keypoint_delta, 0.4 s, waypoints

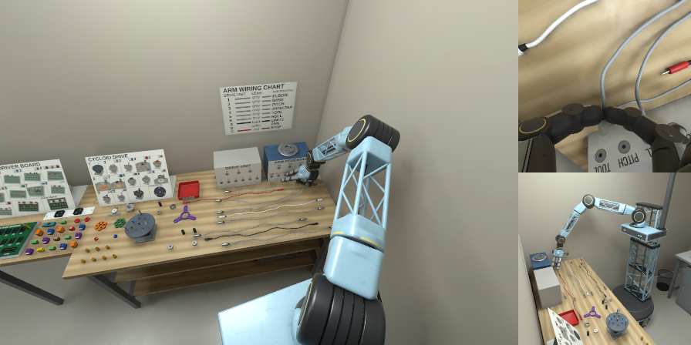R 272 1024 911, -8 97 21, -95 -14 27, 0, tips 0 -14 158, 30 126 155, 0 8 161, -30 109 170. Base. Camera 1075, 0 71 70, 100 0 0

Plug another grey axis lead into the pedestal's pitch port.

R505503512492500506481498493t500503498i500500501m500495497r500505496 B500500499
